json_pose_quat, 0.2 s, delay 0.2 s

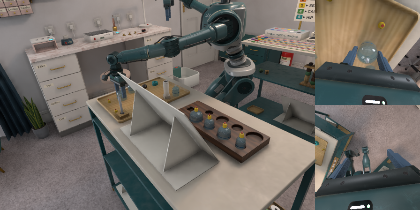R 389 -235 337, 0 0 -100, 0 -100 0, 110. L 605 391 36, 0 0 -100, 75 -66 0, 57. Base. Camera 185 1397 558, 18 -85 -50, -98 -16 -9
{"right": {"position": [0.389, -0.235, 0.337], "rotation": [0.000, -1.000, 0.000, 0.000], "gripper": 0.110}, "left": {"position": [0.605, 0.391, 0.036], "rotation": [0.000, -0.912, -0.411, 0.002], "gripper": 0.057}, "base": [0.000, 0.000, 0.000]}

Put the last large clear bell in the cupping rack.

{"left": {"position": [0.597, 0.393, 0.069], "gripper": 0.046}}
